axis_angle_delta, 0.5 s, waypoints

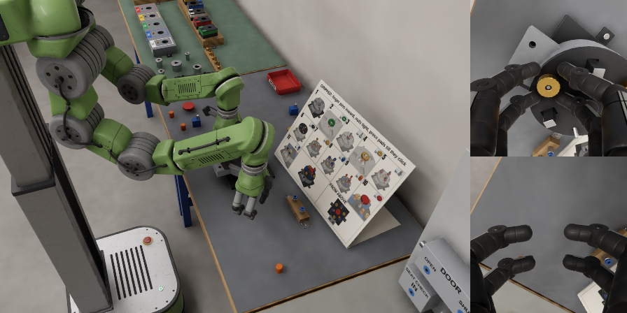R 425 -399 123, 0 0 -100, 76 65 0, 29, tips 18 -23 130, 18 23 131, -18 23 131, -18 -23 130. L 449 -149 100, 0 0 -100, 84 53 0, 17, tips 19 17 146, 18 -17 147, -18 -17 146, -18 16 146. Base. Camera 135 -1057 1012, 25 67 -70, 94 -35 -1

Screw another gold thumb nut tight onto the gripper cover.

right position: 0.0 0.0 0.0; gripper: 2.9; thumb: 0.0 0.0 0.0; index: 0.0 0.0 0.0; middle: 0.0 0.0 -0.1; ring: 0.0 0.0 0.0
left position: 0.1 0.1 -0.1; rotation: 0.00 0.00 1.00 60.4; gripper: 1.8; thumb: 0.0 0.0 0.0; index: 0.0 0.1 0.0; middle: 0.0 0.0 0.0; ring: 0.0 0.0 0.0
base: 0.0 0.0 0.0
